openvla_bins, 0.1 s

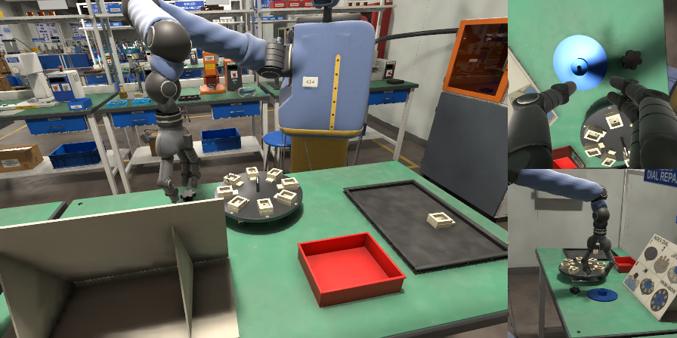R -194 50 718, 4 89 45, 26 -44 86, 56, tips 0 -40 177, 15 39 178, -15 38 178. Camera 473, -4 -89 -46

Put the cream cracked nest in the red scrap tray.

137 123 133 128 134 132 95 128 128 128 128 128 128 128 128 128
